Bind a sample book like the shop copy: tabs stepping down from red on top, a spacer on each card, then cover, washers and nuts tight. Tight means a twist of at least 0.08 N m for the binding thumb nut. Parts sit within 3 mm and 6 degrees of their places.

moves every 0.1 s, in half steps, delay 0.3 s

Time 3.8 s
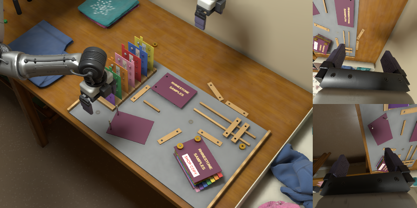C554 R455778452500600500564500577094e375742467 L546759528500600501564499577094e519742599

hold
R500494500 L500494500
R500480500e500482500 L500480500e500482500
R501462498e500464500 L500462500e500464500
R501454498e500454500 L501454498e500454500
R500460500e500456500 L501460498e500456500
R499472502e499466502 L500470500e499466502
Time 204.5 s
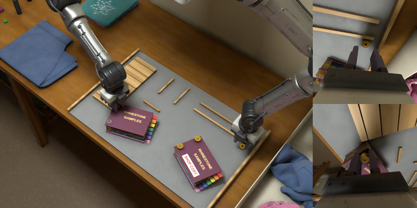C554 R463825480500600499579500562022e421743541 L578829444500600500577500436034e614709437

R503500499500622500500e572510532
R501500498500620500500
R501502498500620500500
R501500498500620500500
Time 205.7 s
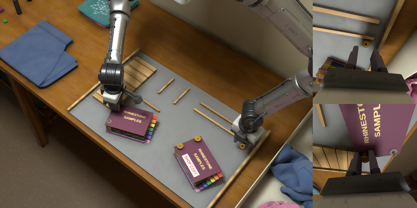C554 R463825480500600501458500409022e471746555 L578829444500600500577500436034e614709437

Re501500498
R501502498
hold
hold
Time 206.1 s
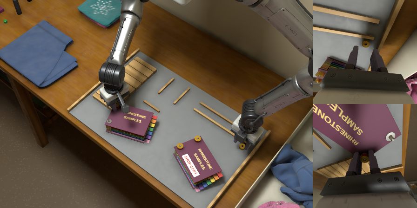C554 R463825481500600500420500440022e482744552 L578829444500600500577500436034e614709437

hold
hold
hold
hold
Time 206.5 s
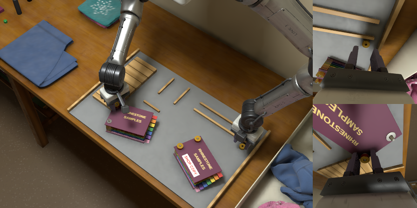C554 R463825481500600501420500440030e482744552 L578829444500600500577500436034e614709437

R501498498
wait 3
R500500500500466500500
R501500498500428500500
R498500499499402502500e420516518
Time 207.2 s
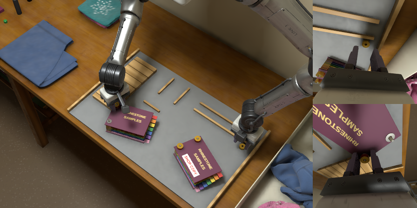C554 R463825480500600500420500440030e482744552 L578829444500600500577500436034e614709437

R498500499500388500500
R497500501500380500500
R500500500501378498500
R500500500501380498500e405504493
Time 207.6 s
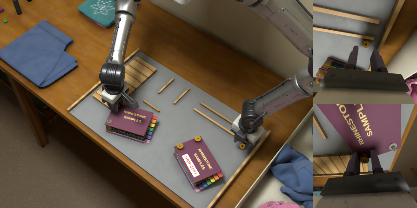C554 R464825480499600500453500412030e472746555 L578829444500600500577500436034e614709437

R500502500500380500500
R498500499500380500500
R503500499501380498500
R501500498501380498500e417490468
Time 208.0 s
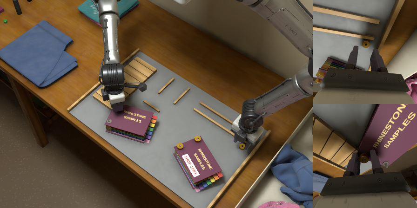C554 R463825480499600500539500408030e453748555 L578829444500600500577500436034e614709437

R500500500501380498500
R497498501500380500500
R501498498500380500500
R501500498501380498500
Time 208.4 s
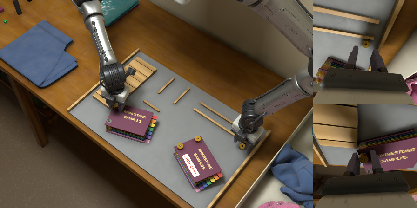C554 R464825480499600500596500472030e435747550 L578829444500600500577500436034e614709437

R498500499501380498500
R498500499500380500500e444476445
R500500500500378500500
R501500498501380498500
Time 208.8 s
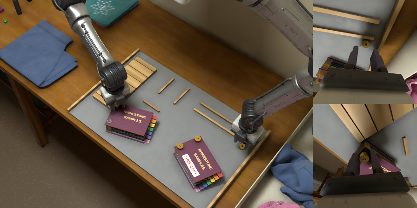C554 R464825480500600500582501557030e422744541 L578829444500600500577500436034e614709437

R502500501501380498500
R500500500500380500500
R501500498500380500500
R501500498500380500500
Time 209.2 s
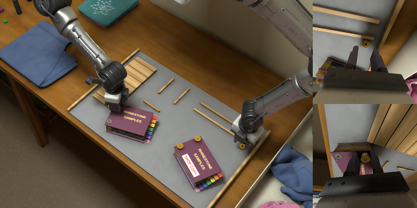C554 R464825480500600500508500600030e412739529 L578829444500600500577500436034e614709437

R500498500500384500500e483464425
R497498501502408501500
R498500499502438501470
R502500501501470498500
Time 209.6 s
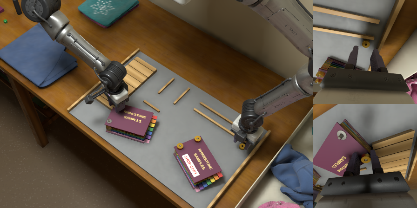C554 R464825480500600500428500569030e406733516 L578829444500600500577500436034e614709437

R502500501
R500500500500500500500
hold
hold
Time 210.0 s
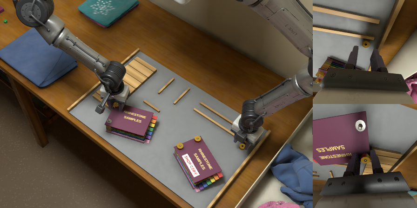C554 R464825480500600500404500527030e405728506 L578829444500600500577500436034e614709437

R501500498500506500500
R501500498500534500500
R501500498500568500500
R501500503500596500500
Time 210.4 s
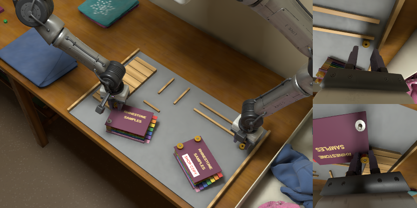C554 R463825480500600500404500526021e405728506 L578829444500600500577500436034e614709437

R502500501500614500500
R502500501500620500500
R500500500500620500500
R500500500500620500500
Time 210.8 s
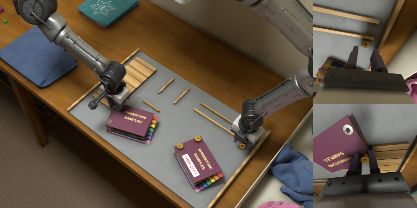C554 R464825480500600500424500565021e406732514 L578829444500600500577500436034e614709437

R499500502500620500500
R500500500500620500500e538524554
R500500500500622500500
R501500498500620500500
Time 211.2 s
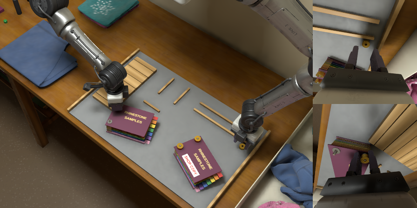C554 R464825480501600500502500600021e412739529 L578829444500600500577500436034e614709437

R500500500500620500500
R500500500500620500500
R500500500500620500500e560514540
R503500499500620500500
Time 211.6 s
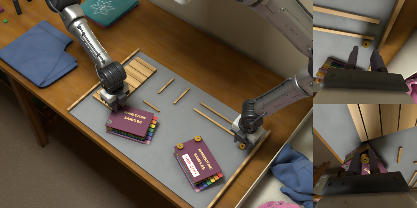C554 R463825480500600500579500561021e421743540 L578829444500600500577500436034e614709437

R501500498500620500500
R503500499500620500500
R502500501500620500500e578506524
R500500500500622500500
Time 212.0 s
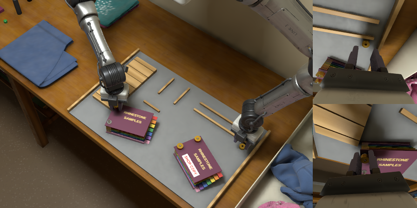C554 R463825480500600500597500478021e434747549 L578829444500600500577500436034e614709437

R500498500500622500500
R501498498500620500500e589496505
R501498498500620500500
R501498498500620500500
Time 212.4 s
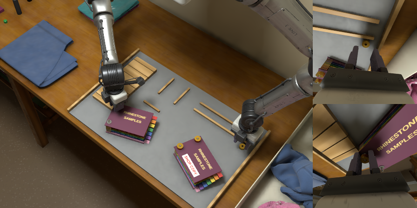C554 R463825480500600500544500410021e451748555 L578829444500600500577500436034e614709437

R503500499500616500500e588484484
R501500498500590500500
R499500497500560500514
R499500497500530500509
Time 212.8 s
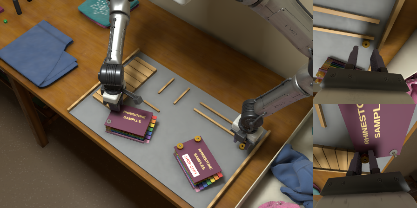C554 R463825480500600500458500409021e471746555 L578829444500600500577500436034e614709437

R501500498500510500500
hold
hold
hold
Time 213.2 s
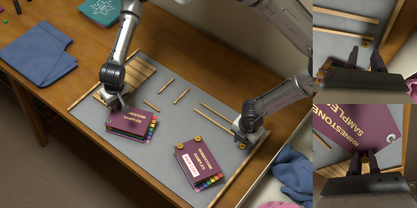C554 R463825480500600500420500440023e482744552 L578829444500600500577500436034e614709437

hold
hold
hold
R498498499500466500500
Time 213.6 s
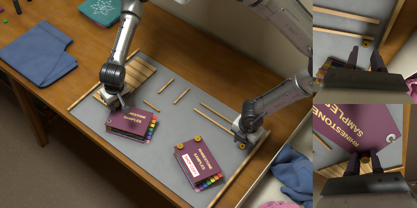C554 R464825480500600500420500440030e482744552 L578829444500600500577500436034e614709437

R500498500500428500500e443514518
R497500501500402500500
R497500501500388500500
R500500500500380500500e403512508
R502500501500380500500
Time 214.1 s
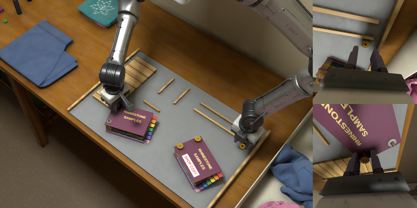C554 R464825480500600500438500422030e476745553 L578829444500600500577500436034e614709437

R499502502500380500500
R500500500501380498500
R500500500501378498500e409496477
R501500498501378498500
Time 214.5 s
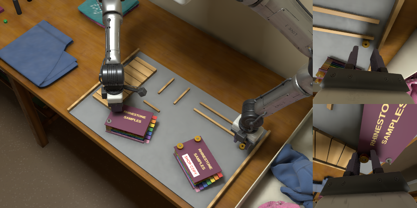C554 R463825480499600500517500402030e457748556 L578829444500600500577500436034e614709437

R498500499500380500500
R501500498501380498500
R501500498501380498500
R498500499500380500500e431484455
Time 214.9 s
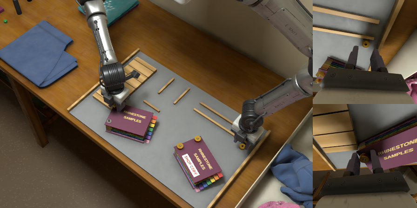C554 R463825480499600500588501452030e439747551 L578829444500600500577500436034e614709437

R500500500500380500500
R500500500501380498500
R501500498501380498500
R500500500500380500500
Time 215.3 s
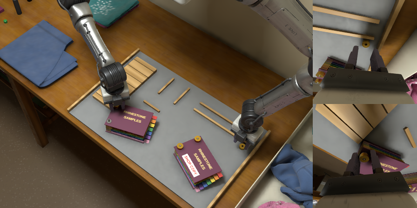C554 R464825480500600499593501537030e425745543 L578829444500600500577500436034e614709437

R500500500500378500500
R502500501501380498500e460472433
R500500500500380500500
R498498499500380500500
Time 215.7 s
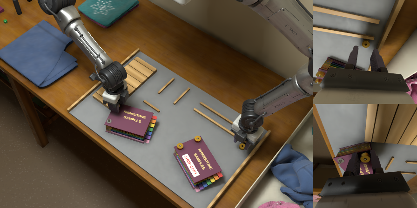C554 R463825480500600500530500595030e414740533 L578829444500600500577500436034e614709437

R503498499500380500500
R501500498500384500500
R499500497502408501500
R498500499503438499470
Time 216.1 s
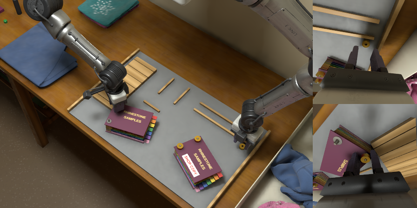C554 R464825480500600500445500583030e407734519 L578829444500600500577500436034e614709437

R500498500501470498500
hold
R500500500
hold
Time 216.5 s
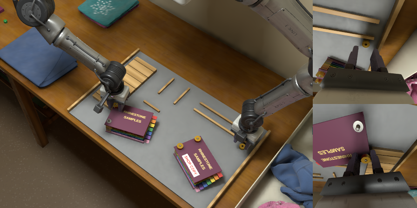C554 R464825480500600500405500530030e405729507 L578829444500600500577500436034e614709437

hold
hold
hold
R500500500500504500500
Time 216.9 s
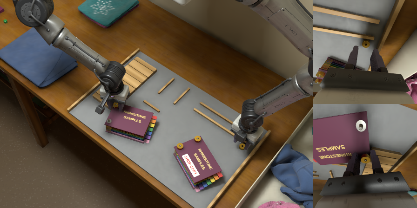C554 R464825480501600500404500527027e405728507 L578829444500600500577500436034e614709437

R502500501500534500500
R502500501500568500500
R502500501500596500500
R500500500500612500500
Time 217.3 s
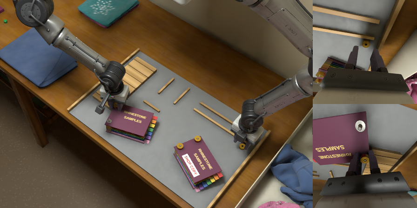C554 R463825480500600500404500528022e405728507 L578829444500600500577500436034e614709437

R500500500500620500500
R500500500500622500500e527528562
R502500501500620500500
R500500500500620500500
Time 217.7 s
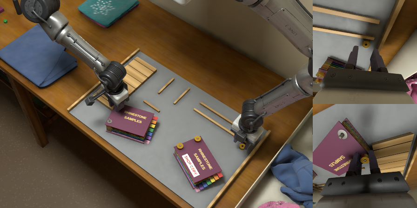C554 R464825480501600500440500580022e407734518 L578829444500600500577500436034e614709437

R502500501500620500500
R500500500500620500500
R500500500500620500500
R500500500500622500500e552518546
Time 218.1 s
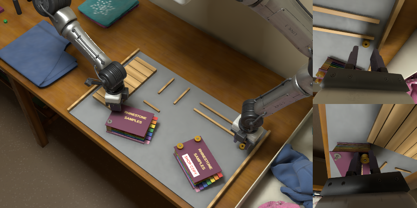C554 R463825480501600500524500597022e413740532 L578829444500600500577500436034e614709437

R501500498500622500500
R501500498500620500500
R501500498500620500500
R501500498500620500500
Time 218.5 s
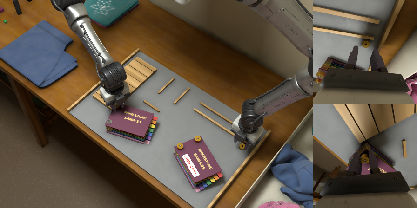C554 R463825480500600499591500543022e424744543 L578829444500600500577500436034e614709437

R501500498500620500500e574508529
R500500500500620500500
R500500500500620500500
R500500500500620500500e585498512
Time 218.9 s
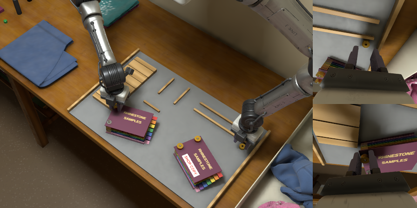C554 R463825480500600500590500457022e439747551 L578829444500600500577500436034e614709437

R500500500500622500500
R500500500500620500500
R502500501500620500500e592488493
R503500502500616500500
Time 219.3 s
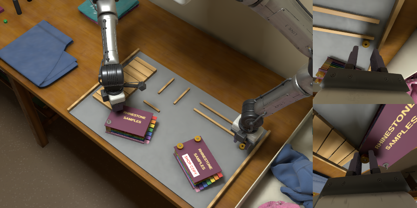C554 R463825480500600500523500403022e456748555 L578829444500600500577500436034e614709437

R503500499500590500500
R503500499500560500514e545490487
R501500498500530500508
R501500498500510500500
